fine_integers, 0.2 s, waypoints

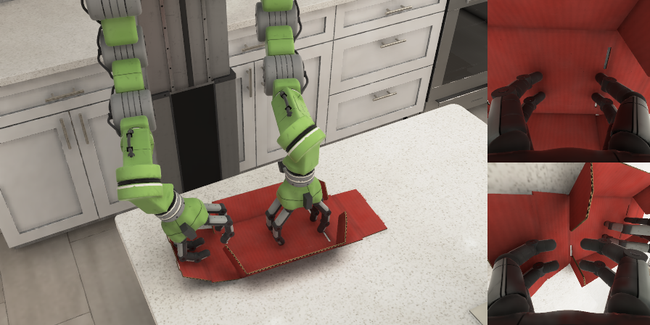R 484 -155 51, 3 51 -86, 5 86 52, 32, tips 18 -24 130, 18 24 130, -18 23 131, -18 -23 130. L 497 38 18, 1 0 -100, 6 100 0, 80, tips 19 48 147, 18 -48 147, -18 -48 147, -18 48 147. Base. Camera 1230 -398 923, -71 30 -64, 41 91 -3
48364,-15515,5143,888,30088,8357,3203,1832,-2415,13034,1842,2389,13042,-1842,2335,13068,-1842,-2325,13049,49679,3753,1758,997,31315,8,8020,1889,4805,14673,1842,-4814,14653,-1842,-4774,14650,-1842,4816,14696,0,0,0

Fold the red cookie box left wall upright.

48631,-13217,5020,956,29842,9064,2335,1833,-2017,12836,1842,1446,12642,-1842,1343,12668,-1842,-1329,12648,49387,3863,311,983,31461,25,8657,1894,4805,14675,1842,-5463,14741,-1842,-4736,14651,-1842,5000,14817,3,12,2
